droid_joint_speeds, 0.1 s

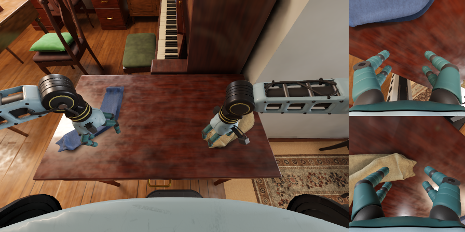R joints 96 53 -114 130 80 -73 -42, 350 -161 201, 1 0 -100, -50 87 0, 70, tips 19 -43 131, 19 43 131, -19 43 131, -19 -43 131. L joints 87 79 -99 135 -98 79 1, 342 251 231, 2 -5 -100, 56 -82 5, 70, tips 18 43 131, 19 -43 131, -19 -43 131, -19 43 131. Torso joints 689. Base. Head 0 58. Camera 122 0 704, 53 0 -85, 0 -100 0

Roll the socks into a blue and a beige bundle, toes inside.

[0.00, 0.00, 0.00, 0.00, 0.00, 0.00, 0.00, 0.37, 0.000, 0.000, 0.000, 0.000, 0.000, 0.000, 0.000, 0.000, 0.000, 0.000, 0.000, 0.000, -0.09, 0.61, 0.06, -0.22, 0.02, 0.01, -0.75, 0.37, 0.000, 0.000, 0.000, 0.000, 0.000, 0.000, 0.000, 0.000, 0.000, 0.000, 0.000, 0.000, 0.000, 0.000, 0.000, 0.00, 0.00, 0.00]
